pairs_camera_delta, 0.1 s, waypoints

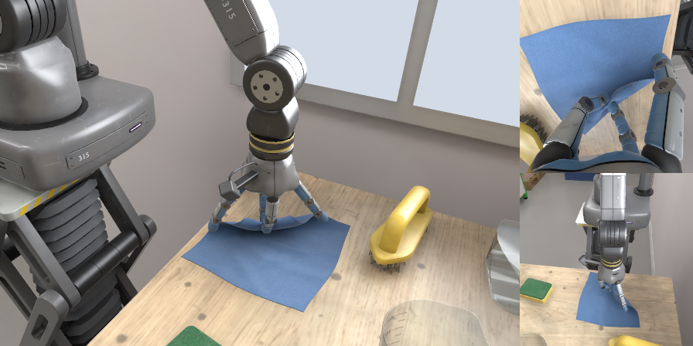R 10 75 655, -4 84 54, -14 -54 83, 0, tips 0 -4 124, 79 0 120, 0 9 124, -87 0 116. Camera 455, 3 -84 -54

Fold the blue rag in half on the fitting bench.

position x=-12 y=+19 z=-30 rotation rx=-0.6 ry=+6.1 rz=+4.0 thumb thumb_x=+0 thumb_y=+9 thumb_z=-5 index index_x=+1 index_y=+0 index_z=+0 middle middle_x=+0 middle_y=-12 middle_z=-6 ring ring_x=+0 ring_y=+0 ring_z=+0
